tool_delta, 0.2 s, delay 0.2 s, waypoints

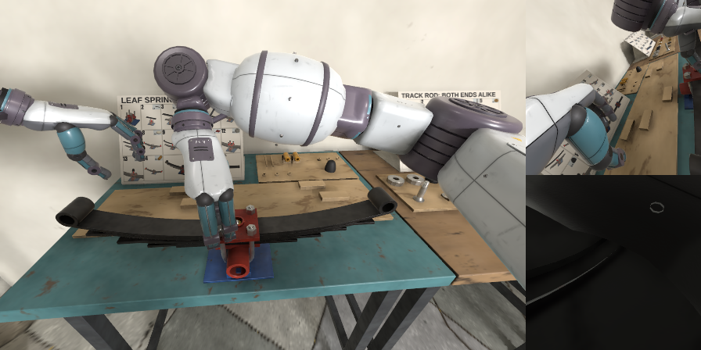R -79 267 265, -2 100 0, 27 0 -96, 22, tips 22 37 153, 34 79 154, 9 79 154. L -335 221 425, 18 97 18, -69 26 -68, 57, tips 21 -19 153, 30 -97 155, 6 -96 155. Base. Head -4 31. Camera 390, 0 52 86, 100 0 0

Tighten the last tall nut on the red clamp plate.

R500500501499502419501t500500500i500501500m500501500 L501500499500500500499t500500500i500499500m500500500 B500500500
